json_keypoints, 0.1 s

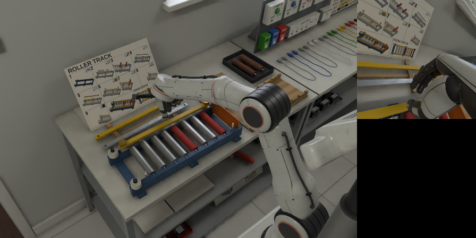R 750 -6 130, 1 -5 -100, 79 -61 4, 26, tips 22 44 176, 33 91 177, 9 91 177, -14 57 93, -30 55 84. Base. Camera -122 564 1106, 58 -42 -70, -59 -81 0
{"arm": {"points": [748.6, 0.8, 250.3, 731.4, 8.2, 129.5, 767.9, -19.6, 131.4], "thumb": [21.8, 43.9, 175.8], "index": [33.4, 91.5, 177.4], "middle": [8.6, 90.8, 177.0], "ring": [-13.6, 57.3, 93.2], "little": [-29.8, 55.3, 83.9]}, "base": [0.0, 0.0, 0.000]}

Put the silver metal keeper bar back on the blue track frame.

{"arm": {"points": [780.0, 17.1, 236.2, 758.0, 24.4, 115.6, 806.8, 5.3, 116.9], "thumb": [21.2, 39.5, 177.0], "index": [33.4, 93.4, 178.0], "middle": [8.6, 93.5, 177.7], "ring": [-14.2, 57.2, 94.3], "little": [-30.0, 55.4, 84.3]}, "base": [-0.1, 0.1, 0.000]}
